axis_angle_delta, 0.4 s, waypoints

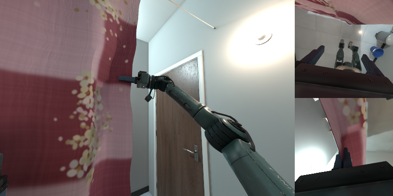R 563 -154 1602, 37 93 10, -93 37 0, 2. L 387 157 1262, 0 0 -100, 1 -100 0, 110. Base. Head -29 -6. Camera 106 -42 1465, 87 -48 10, -48 -88 0

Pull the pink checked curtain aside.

right position: 0.0 1.0 0.1; rotation: -0.93 -0.05 -0.36 0.1; gripper: 0.0
left rotation: -0.52 0.37 -0.77 0.1
base: 0.0 0.0 0.0
